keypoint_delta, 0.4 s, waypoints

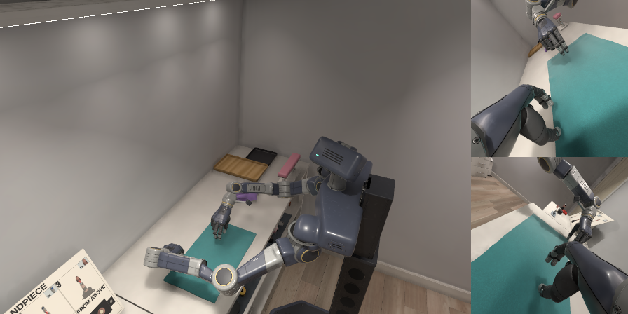R -42 1121 1150, -9 98 -17, -45 -19 -87, 46, tips 15 16 124, 24 77 125, 6 78 125, -10 40 66, -21 39 59. L -234 1135 982, 4 99 16, -28 17 -94, 46, tips 15 -16 125, 23 -77 126, 6 -78 125, -10 -41 66, -22 -39 59. Base. Camera 1179, 1 51 86, 100 -2 0

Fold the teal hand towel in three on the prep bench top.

R515502348517494535514513524t500500500i500500500m500500500r500500500l500500500 L533498556485494475499512462t500500500i500500500m500500500r500500500l500500500 B500500500
